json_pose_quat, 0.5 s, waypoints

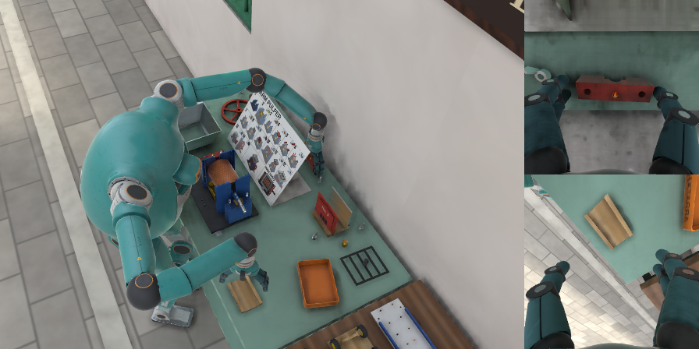R 400 -335 173, 0 1 -100, 100 0 0, 123, tips 0 -70 145, 12 69 147, -12 69 147. L 595 349 24, 0 0 -100, -52 86 0, 120, tips 0 69 145, 12 -68 147, -12 -68 147. Base. Camera 487 -1035 1581, -5 63 -77, 99 12 4
{"right": {"position": [0.400, -0.335, 0.173], "rotation": [0.001, -0.708, -0.706, -0.004], "gripper": 0.123, "thumb": [0.000, -0.070, 0.145], "index": [0.012, 0.069, 0.147], "middle": [-0.012, 0.069, 0.147]}, "left": {"position": [0.595, 0.349, 0.024], "rotation": [0.001, -0.268, 0.963, -0.001], "gripper": 0.120, "thumb": [0.000, 0.069, 0.145], "index": [0.012, -0.068, 0.147], "middle": [-0.012, -0.068, 0.147]}, "base": [0.000, 0.000, 0.000]}

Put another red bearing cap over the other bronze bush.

{"right": {"position": [0.400, -0.335, 0.172], "gripper": 0.122, "thumb": [0.000, -0.070, 0.146], "index": [0.012, 0.068, 0.147], "middle": [-0.012, 0.068, 0.147]}, "left": {"position": [0.593, 0.350, 0.022], "gripper": 0.099, "thumb": [0.000, 0.056, 0.145], "index": [0.012, -0.057, 0.147], "middle": [-0.012, -0.057, 0.147]}}
